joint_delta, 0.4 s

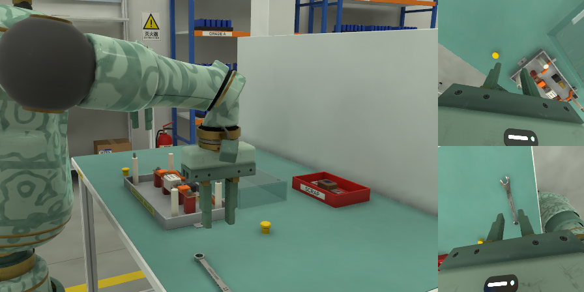R joints 77 98 -77 129 116 -97 -23, 325 -427 121, 0 0 -100, -100 8 0, 30. L joints 113 59 -104 126 124 -100 -52, 406 243 162, 1 0 -100, 52 -85 1, 42. Torso joints 286. Base. Camera 25 -1007 392, 45 87 -22, 89 -46 0

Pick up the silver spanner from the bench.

R449486438476383616450500 L556591450484518482825500
